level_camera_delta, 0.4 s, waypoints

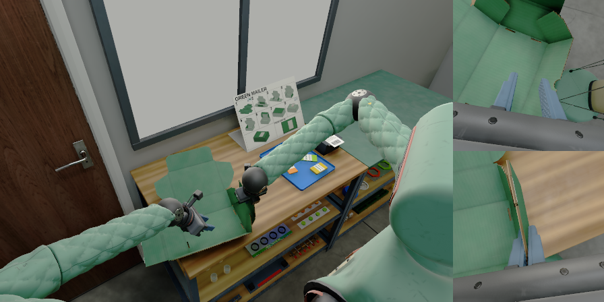R 83 902 724, -5 94 35, 92 -9 37, 2. L -70 885 603, 52 78 34, 55 1 -84, 34. Base. Camera 1022, 0 66 75, 100 0 0

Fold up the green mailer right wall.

R520501533501489500498 L501500500 B500500500
